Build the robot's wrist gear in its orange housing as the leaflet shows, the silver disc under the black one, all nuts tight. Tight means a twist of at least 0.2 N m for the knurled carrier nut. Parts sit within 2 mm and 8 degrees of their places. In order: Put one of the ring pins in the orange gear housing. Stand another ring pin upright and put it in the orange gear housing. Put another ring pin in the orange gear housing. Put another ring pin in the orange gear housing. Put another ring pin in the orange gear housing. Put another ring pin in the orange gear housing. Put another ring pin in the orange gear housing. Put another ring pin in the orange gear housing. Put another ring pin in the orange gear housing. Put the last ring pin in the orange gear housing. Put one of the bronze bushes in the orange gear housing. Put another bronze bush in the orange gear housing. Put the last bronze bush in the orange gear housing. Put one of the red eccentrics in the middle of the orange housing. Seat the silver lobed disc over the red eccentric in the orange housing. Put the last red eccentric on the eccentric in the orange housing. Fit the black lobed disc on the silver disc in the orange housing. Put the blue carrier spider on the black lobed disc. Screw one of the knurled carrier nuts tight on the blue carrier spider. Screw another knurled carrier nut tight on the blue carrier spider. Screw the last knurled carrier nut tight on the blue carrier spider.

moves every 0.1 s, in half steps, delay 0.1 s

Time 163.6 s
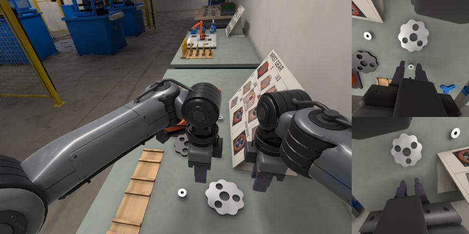C536 R542603313500600500523500597024e563542225 L508603321500600500477500403030e445544271

hold
hold
hold
R501512498 L503512499
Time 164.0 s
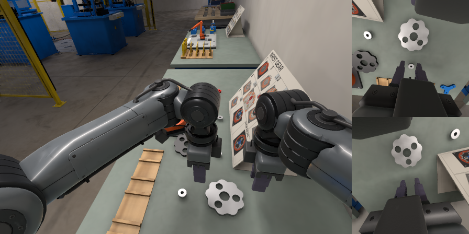C536 R542603313500600500523500597024e563542225 L508603321500600500477500403030e445544271

R501526496 L503524497
R502542494 L503540497
R502550494498500499500 L504552495498500499500
R502544494 L501546496
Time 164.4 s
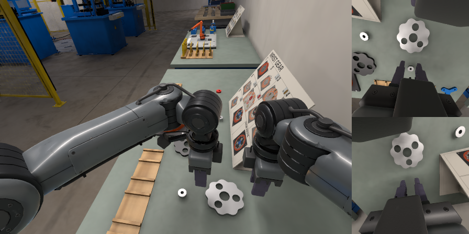C536 R542612312500600499523501597024e561542225 L509611320500600499477499403030e438544281

R503530497 L501530498
R503516497 L501516496
hold
hold
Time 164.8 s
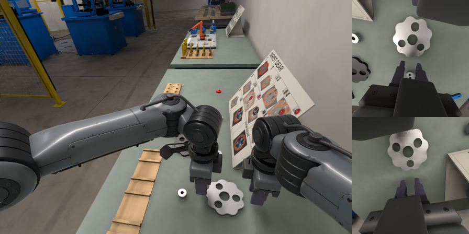C536 R543616311501600499523501597024e561542225 L509616320500600499477499403030e435543285

hold
hold
R499514508 L497516508500502500500
R497530514502502501500 L497530514502502501500
R495538513 L498536512
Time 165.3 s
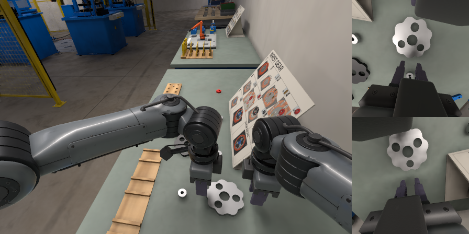C536 R543619313500600500524500597024e560542227 L509619321500600499476500403030e434542289

R499538504 L499540502
R501528498 L501530498501500498500
R497516501 L502516501
R490506503 L509506499
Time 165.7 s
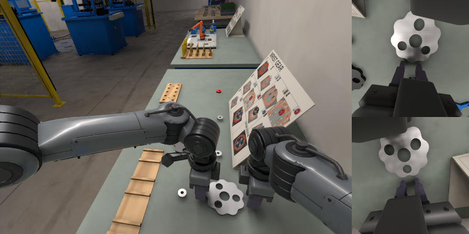C536 R542625314500600500524500597024e558543229 L509625322501600500476500403030e433541294

R486502504 L514502496
R487500502 L516500497
R487500502 L514500496
R486500504
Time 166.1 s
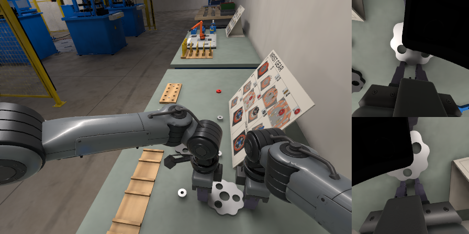C536 R541626314501600500524500597024e559543230 L510626321499600500476500403031e435541294

hold
hold
R486488504 L514486496
R486472504 L513472498
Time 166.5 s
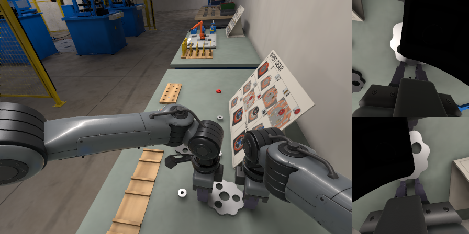C536 R541625314502600499524500597024e559543230 L510626321499600500476500403031e435541293

R484452505 L513452498
R479440506 L507438498
R464440507 L492436499
R449444508 L478442501
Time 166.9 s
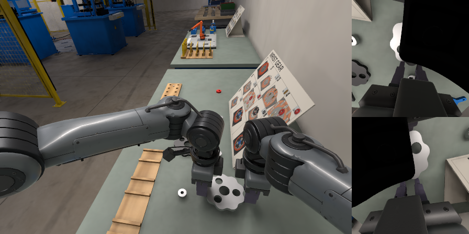C536 R539615314502600499524500597024e563542230 L509616321499600500476500403031e436543285

R442448510 L469446504
R441450512502498505500 L469450504499498496500
R451460509 L478460503
R462472506 L489472501e521498452
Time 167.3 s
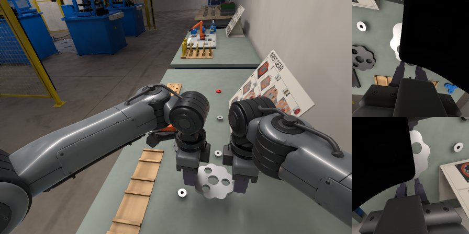C536 R530605316502600500523500597024e565543234 L499605323498600501476500403031e440544270

R473484506 L500484500e509498473
R482492504 Le505498491
L513496498
hold
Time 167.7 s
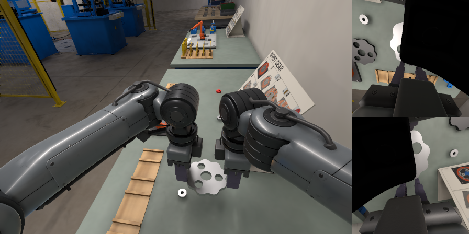C536 R528603316502600500524500597024e565543235 L497603323498600501476500403031e441544267

hold
hold
B500503498
B501509491
B503518481
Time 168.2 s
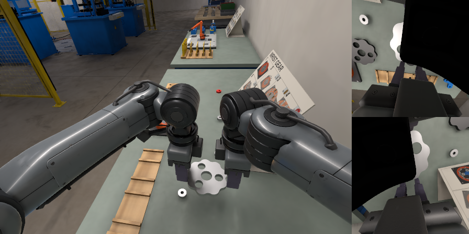C536 R527603316502600500525500597024e563543234 L496603323498600500475500403031e439544268

B505527471
B506536462
B507544454
B509550447
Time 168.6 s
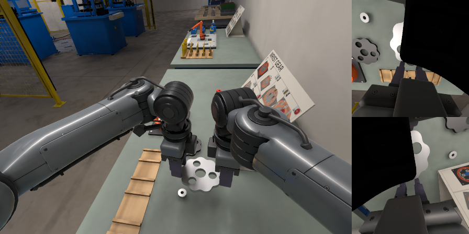C536 R521603318502600500534500594024e547543233 L492603328498600501466500406031e428544281

B510556441
B511560437
B512563433
B513565431
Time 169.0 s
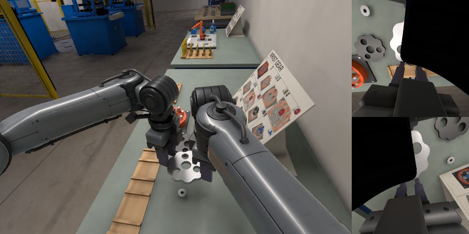C536 R509603324502600499553500585024e519543235 L482603340498600501447500415031e411544305

B513566431
B513565432
B513562434
B512559437
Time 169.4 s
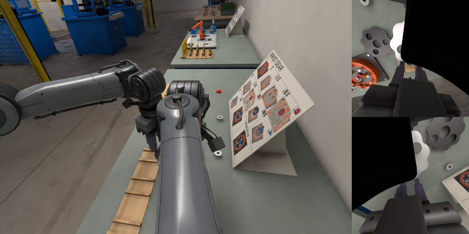C536 R499603332501600499568500574024e489543244 L476603353498600501432500426031e399544335

B510555442
B508549448
B507542455
B506534464
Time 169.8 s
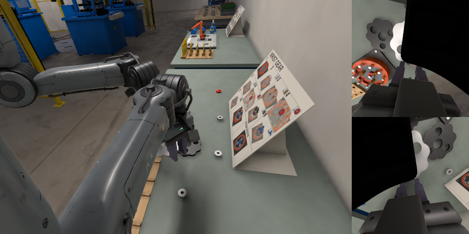C536 R491603341501600499580500559024e468543255 L472603366499600502420500441031e394544359

R495496509503500503500 B504525473
B502516483
B501507492
B501505495
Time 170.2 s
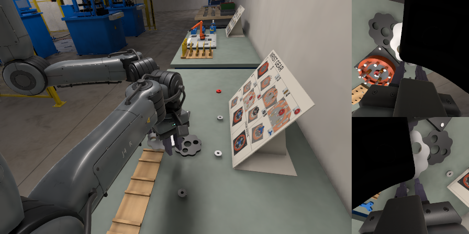C536 R489603345501600499584500555024e461543260 L472603371499600502416500445031e393544368

B501511489
B503521479
B505530468
B507538459
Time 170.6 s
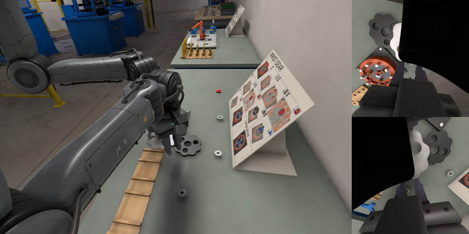C536 R488603347501600498587500549024e454543265 L472603375499600502413500451031e393544377

B508546452
B509553446
B510558440
B512561435
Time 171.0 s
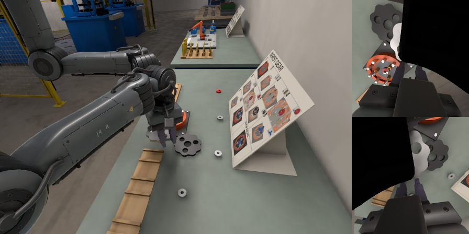C536 R484603356500600498593500537024e436543282 L472603385499600502407500463031e394544403

B513563432
B513565431
B512566431
B512564432
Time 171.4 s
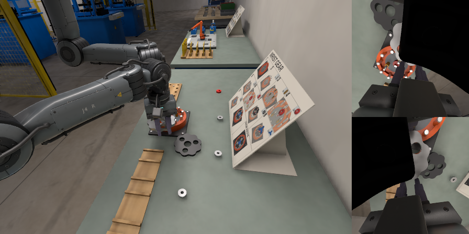C536 R480603369500600498599500516024e418543307 L475603400500600502401500484031e403544434

B512562434
B511558439
B510553444
B509547450
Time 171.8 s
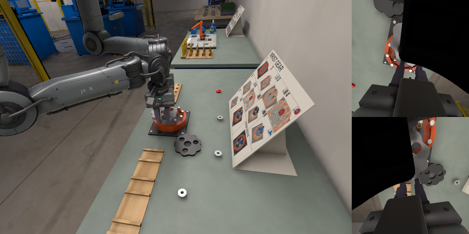C536 R480603382500600498600500496024e407543333 L481603414500600502400500504031e417544460

B507540457
B505532466
B504524475
B502515484
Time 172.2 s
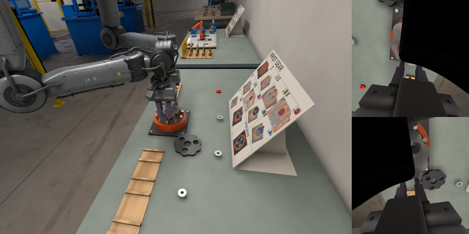C536 R481603390500600498599500484024e403543348 L486603421500600502401500516031e427544474

hold
hold
hold
hold
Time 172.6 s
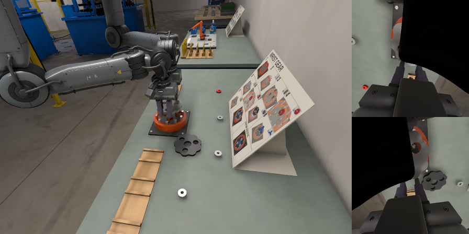C536 R481603391499600498598500482024e402543349 L486603422500600502402500518031e427544475

hold
hold
hold
R499506502498500499500 L499506502498500499500
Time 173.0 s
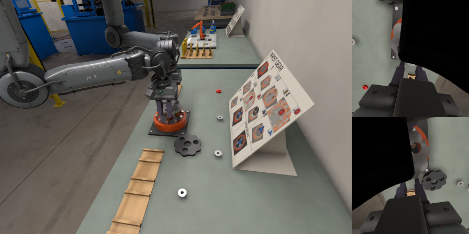C536 R481603391499600498598500482024e402543349 L486603422500600502402500518031e427544475

R499512504 L499514504
R498514506501500498500 L501514504498500499500
R496512505501500498500 L499514504496500499500
R497508501 L497510503
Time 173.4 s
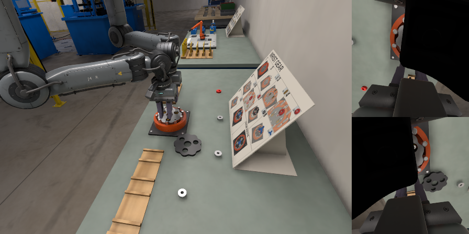C536 R481606392500600497598499482024e403543348 L486607423501600501402501518030e431544481

hold
hold
hold
L500500500
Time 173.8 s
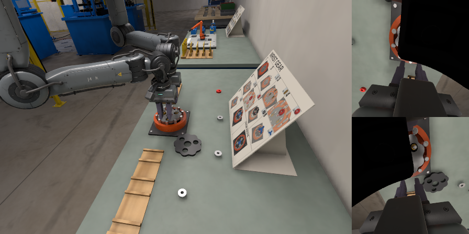C536 R481606392501600497598499482024e403543348 L486607423501600500402501518030e431544482

R500500500
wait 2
R508488509500500500476 L510486508501496498500
R518474521502500501500 L525474519500492500500
R534460537 L545472534500484500500e471498456
R542458544504500499500 L562476548500478500500e488498462
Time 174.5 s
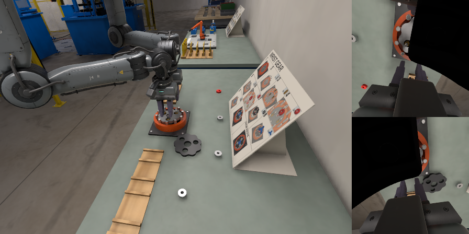C536 R483603395500600498598499482013e408544351 L490603426501600500401501514030e427544476

R535484539 L573484559500474500500
R519516524 L579494561500472500500
R508542509 L579500561500472500500
R503554503 L581498561500472500500
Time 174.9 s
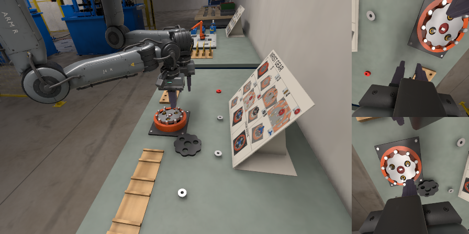C536 R490602402500600499598499482000e412544356 L506601439501600500400501493030e432544470

R500546500 L578498562500472500500
R500528500502500501500 L580498563501472498500
R500512500 L580498563501472498500
R500504500 L580498563500472500500
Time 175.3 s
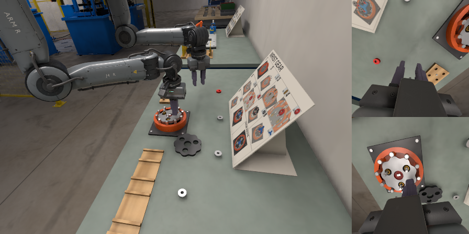C536 R490610402500600500598500482000e412544358 L524600453501600500404501472030e445543472

L579500561500472500500
L579498561500474500500
L573498559501476498500
L565498552503476499500
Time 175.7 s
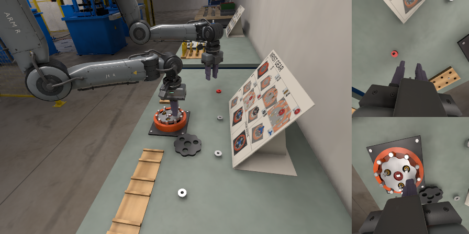C536 R490610402500600500598500482000e412544358 L543600468500600500413500450030e459540478

L547500537502482501500
L527500520500490500500
L510500508
L501500503
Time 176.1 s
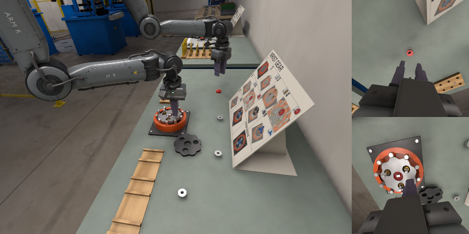C536 R490610402500600500598500482000e412544358 L550600474500600500418500442030e466537481

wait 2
L500500500
hold
R500502500
R500508500
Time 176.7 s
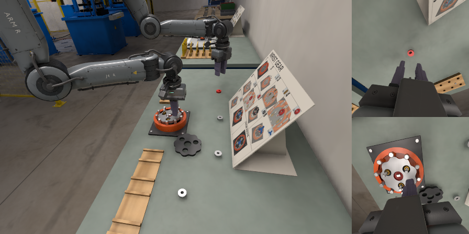C536 R490611402500600500598500482000e412544358 L550600474500600500418500443030e466537481

R500512500
R500514500
R500512500
R500510500
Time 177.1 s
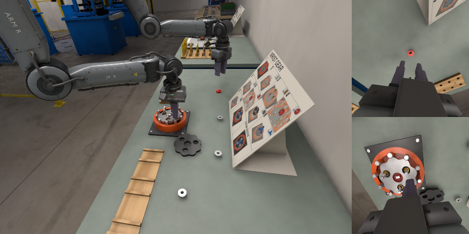C536 R490613402500600500598500482000e412544359 L550600474500600500418500443030e466537481

R500510500
R500508500
R499506502
R499504502500500500500
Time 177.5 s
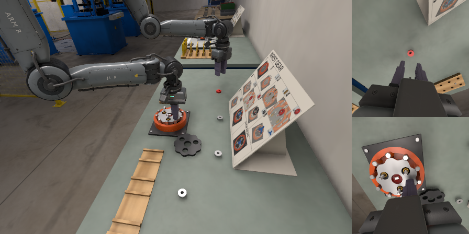C536 R490615402500600500598500482000e412544359 L550600474500600500418500443030e466537481

hold
hold
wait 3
R499504502500502500500
hold
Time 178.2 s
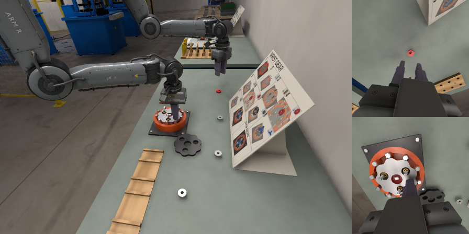C536 R490615402500600499598500482000e413544359 L550600474500600500418500443030e466537481

R498504499500504500500
hold
R498502499500504500500
hold
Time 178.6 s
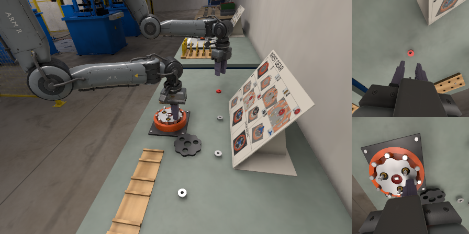C536 R490615402500600499598500479000e413544359 L550600474500600500418500443030e466537481

hold
hold
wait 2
R500504500
hold
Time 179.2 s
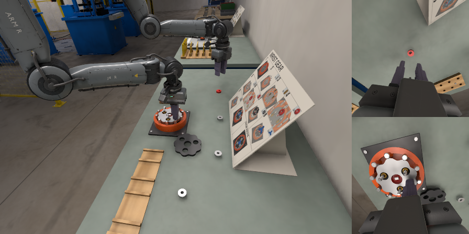C536 R490615402500600499598500479000e413544359 L550600474500600500418500443030e466537481

hold
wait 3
R501504498
hold
hold
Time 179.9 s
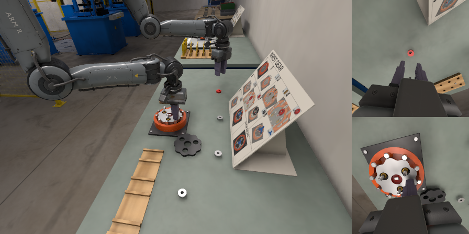C536 R490615402500600500598500479000e413544359 L550600474500600500418500443030e466537481

hold
hold
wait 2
R501504496
hold
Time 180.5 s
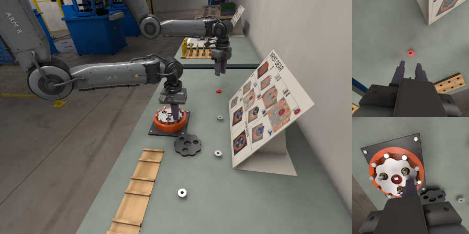C536 R490615402500600500598500479000e413544359 L550600474500600500418500443030e466537481

hold
hold
hold
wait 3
R499502496
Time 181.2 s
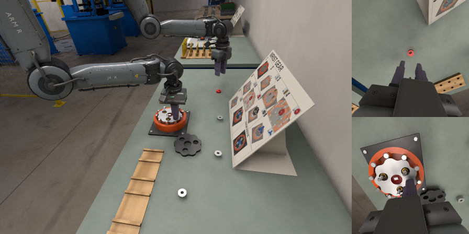C536 R490615402500600500598500479000e412544359 L550600474500600500418500443030e466537481

hold
hold
R501500498
hold
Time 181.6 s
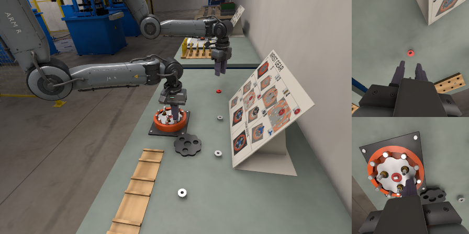C536 R490615401500600499598500479000e412544359 L550600474500600500418500443030e466537481

hold
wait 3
R500486500 L500500500500506500512
R500470500 L499500502500512500500
R498448493 L499502504500520500500
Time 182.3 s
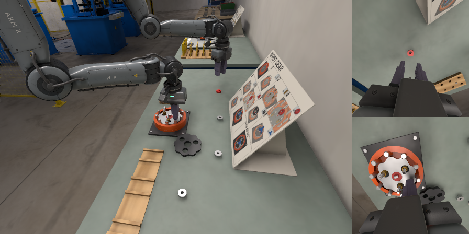C536 R490612401500600499598500479000e412544358 L550600474500600500416500446034e466537482

R495432484 L498508506500528500500
R491440459 L501526504500532500500
R485460433 L501546504500532500500
R478480414500498500500 L499562504500524500500
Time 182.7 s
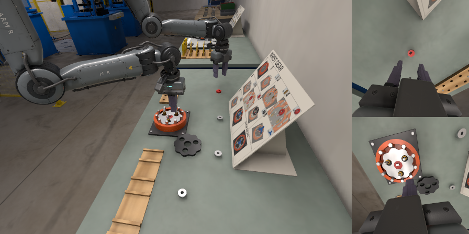C536 R488599392500600500598500479000e407544353 L550606475500600500405500467042e468536487

R475494405 L497570503500516500500
R477502401500498500500 L497556501
R477502399 L500534500
R477500401500498500500 L502516501
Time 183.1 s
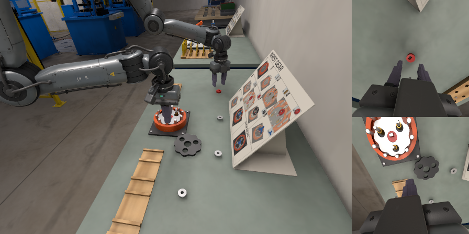C536 R483599370501600500598499481000e394542353 L550618475500600501403500474042e471534492

R478500402
R478500408
R482500418497498501500
R486500440
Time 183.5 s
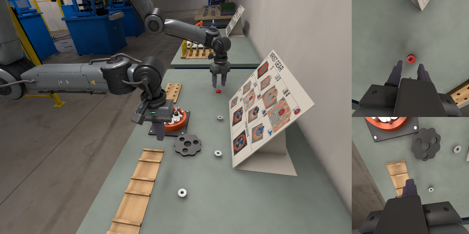C536 R479598350500600500598500482000e388541359 L550619476500600500403500474042e471534492

R493502464
R497510484500500500500 L500500500
R499514496
R499508502
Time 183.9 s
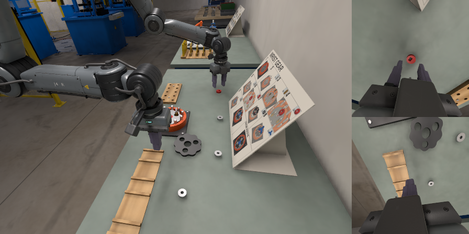C536 R478600345500600500598500482000e389541361 L550619476500600500403500474042e471534492

hold
hold
hold
L500506500
L500516500500498500500
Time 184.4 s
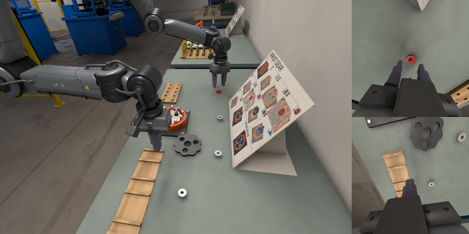C536 R477600345500600500598500482000e388541361 L550619476500600500403500474042e471534492

L500526500500496500500
L500532500498496499500
L500528500
L500518500500498500500
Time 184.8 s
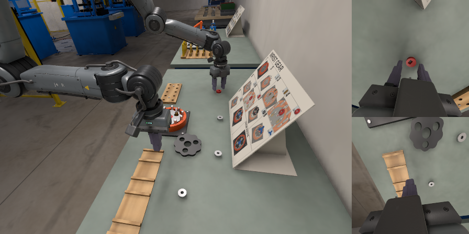C536 R478600345500600500598500482000e388541361 L550625476500600500404500472042e473533492

L501508498
hold
L500500500
L499500502500500500460
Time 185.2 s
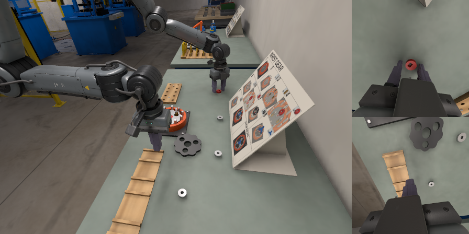C536 R477600345500600500598500482000e388541361 L550626475500600500404500471042e474532492

L500500500500500500460
L500500500500500500460
hold
L500500500500500500467
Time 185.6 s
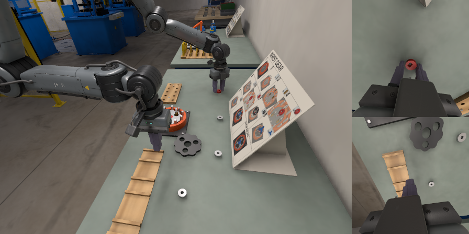C536 R477600345500600500598500482000e388541361 L550626476500600500404500471026e474532492

L500500500
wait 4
L489484488500508500500
L476464473500518500500
L451438452500530500500
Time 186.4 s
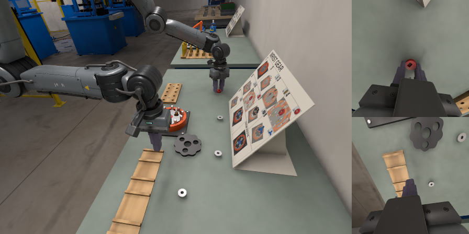C536 R478600345500600500598500482000e388541361 L547622473500600500403500478026e470534492

L433416435499544502500
L425418428499552502500
L424434426502554501500e432526414
L422460425502554501500e427520418
